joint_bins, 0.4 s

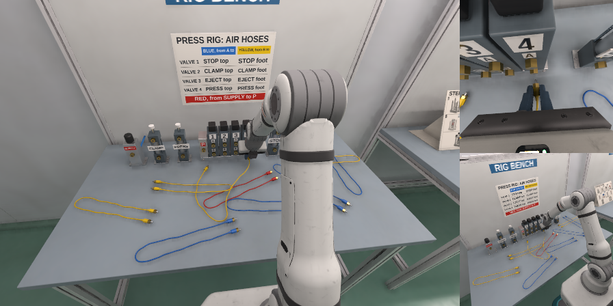R joints 2 28 108 2 19 -4, 659 -13 856, 43 0 -90, 0 -100 0, 13. Torso joints 390. Base. Head -6 40. Camera 8 141 1431, 76 -8 -64, -10 -99 0

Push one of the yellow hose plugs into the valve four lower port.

127 127 135 131 106 126 0 128 128 128 128 128 128
